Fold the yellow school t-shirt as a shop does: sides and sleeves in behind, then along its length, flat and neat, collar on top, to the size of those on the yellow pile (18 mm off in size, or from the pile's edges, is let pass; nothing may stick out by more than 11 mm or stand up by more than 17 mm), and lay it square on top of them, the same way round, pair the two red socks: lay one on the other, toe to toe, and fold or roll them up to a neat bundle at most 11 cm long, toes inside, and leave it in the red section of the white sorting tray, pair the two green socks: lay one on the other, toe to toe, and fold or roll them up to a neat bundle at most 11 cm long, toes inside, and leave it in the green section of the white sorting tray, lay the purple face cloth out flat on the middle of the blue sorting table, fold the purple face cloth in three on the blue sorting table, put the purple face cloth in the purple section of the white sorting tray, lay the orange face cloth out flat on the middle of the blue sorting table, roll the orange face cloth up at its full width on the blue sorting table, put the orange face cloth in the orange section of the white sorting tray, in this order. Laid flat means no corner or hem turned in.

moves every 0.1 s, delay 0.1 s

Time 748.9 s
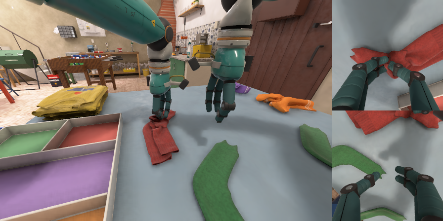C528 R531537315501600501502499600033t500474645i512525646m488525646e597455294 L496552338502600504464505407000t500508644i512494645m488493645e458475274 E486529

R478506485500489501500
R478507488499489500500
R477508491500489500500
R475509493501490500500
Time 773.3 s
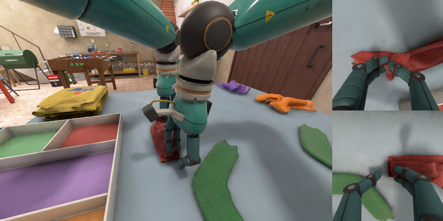C528 R507554298489599501466495594027t500477646i512522647m488522647e584470300 L501553339501600505468505405000t500508644i512494645m488493645e469479271 E486529

R503488496
R505483497
R508478499
R514475502
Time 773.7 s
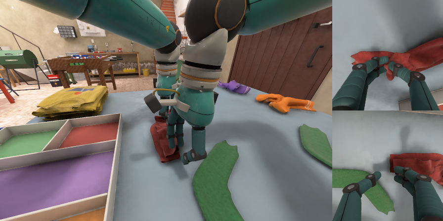C528 R509547297489599501466495594028t500477646i512522647m488522647e587466299 L501553339502600505468505405000t500508644i512494645m488493645e469479271 E486529

R517475505
R512484504
hold
hold
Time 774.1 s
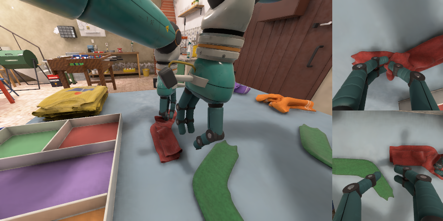C528 R514540298488599501466495594028t500477646i512522647m488522647e593461297 L501553339502600505468505405000t500508644i512494645m488493645e469479271 E486529

hold
L500500500
Lt500497499i500501499m500502499
Lt500503501i500496501m500496501
Lt500508502i500492501m500493501
Lt500508502i500492501m500492501
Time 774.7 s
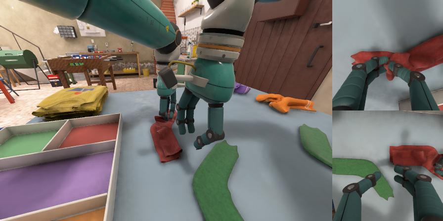C528 R514540298489599501466495594028t500477646i512522647m488522647e592461297 L501553339501600505468505405001t500509644i512492646m488491646e469479271 E486529

Lt500506501
Lm500498500
Lt500501500i500499500
Lt500503500i500497500m500497500
L500499500
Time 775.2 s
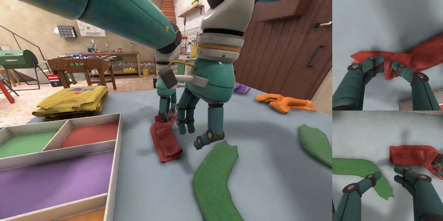C528 R514540298489599501466495594028t500477646i512522647m488522647e592461297 L501553339501600505468505405015t500517646i512484646m488485646e469479271 E486529

Lt500504500i500496500m500496500
L500498500t500504500i500496500m500496500
L500498500t500504500i500496500m500496500
L499497500
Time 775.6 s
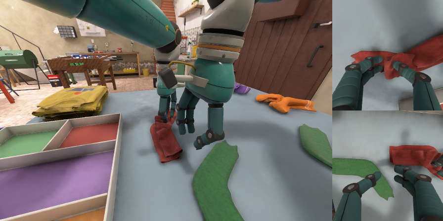C528 R514540298489599501466495594028t500477646i512522647m488522647e592461297 L501553339501600505468505405024t500521646i512480646m488480647e468479271 E486529

L499496498m500498500
L498492498
L497489497
L496485495
